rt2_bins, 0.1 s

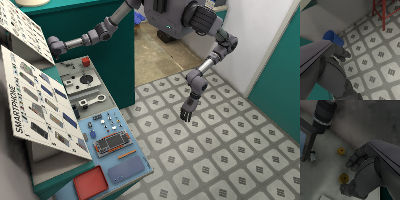R 601 -530 891, 0 0 -100, 97 -26 0, 38, tips 15 20 124, 23 74 126, 5 74 126, -11 40 66, -27 37 60. L 82 305 826, -33 10 -94, -94 8 34, 96, tips 15 12 123, 26 -105 124, 5 -106 125, -16 -106 122, -40 -102 103. Base. Camera 900 721 1857, -50 -46 -73, -72 69 5

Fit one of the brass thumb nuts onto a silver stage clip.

0 128 128 128 128 128 128 154 128 128 128 128 128 128 128 128 128 128 128 128 128 128 128 128 128 128 128 128 128 0 128 128 128 128 128 128 128 128 128 128 128 128 128 128 128 128 128 128
